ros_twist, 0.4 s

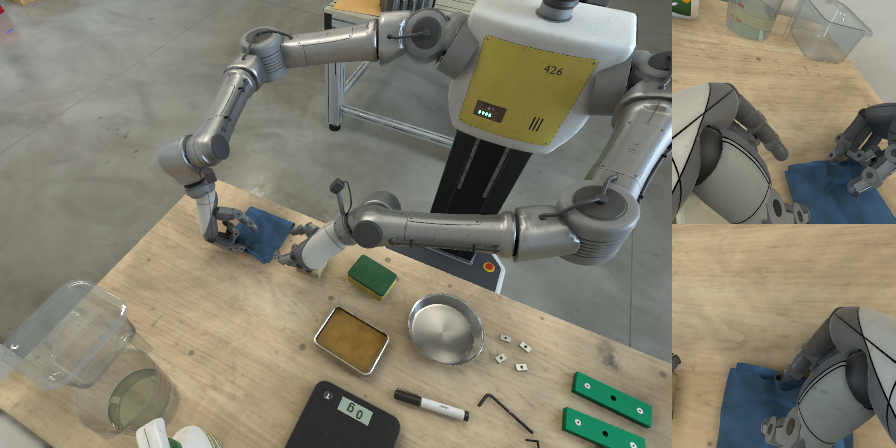R 588 -449 33, -40 64 -66, 80 -10 -59, 14, tips 15 29 134, 16 72 135, 7 47 80, -11 43 71. L 584 -344 74, -21 -77 -60, -97 10 20, 28, tips 14 -20 134, 16 -81 135, 7 -47 80, -11 -44 71. Camera 948 -49 759, -54 -26 -80, -44 90 1

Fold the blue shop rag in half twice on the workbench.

right_twist: {linear: {x: 0.001, y: 0.010, z: -0.001}, angular: {x: 0.00, y: 0.00, z: 0.00}}
right_gripper: {position: 0.015}
right_thumb: {thumb_x: 0.000, thumb_y: 0.000, thumb_z: 0.000}
right_index: {index_x: 0.000, index_y: 0.000, index_z: 0.000}
right_middle: {middle_x: 0.000, middle_y: 0.000, middle_z: 0.000}
right_ring: {ring_x: 0.000, ring_y: 0.000, ring_z: 0.000}
left_twist: {linear: {x: 0.000, y: 0.000, z: 0.000}, angular: {x: 0.00, y: 0.00, z: 0.00}}
left_gripper: {position: 0.028}
left_thumb: {thumb_x: 0.000, thumb_y: 0.000, thumb_z: 0.000}
left_index: {index_x: 0.000, index_y: 0.000, index_z: 0.000}
left_middle: {middle_x: 0.000, middle_y: 0.000, middle_z: 0.000}
left_ring: {ring_x: 0.000, ring_y: 0.000, ring_z: 0.000}
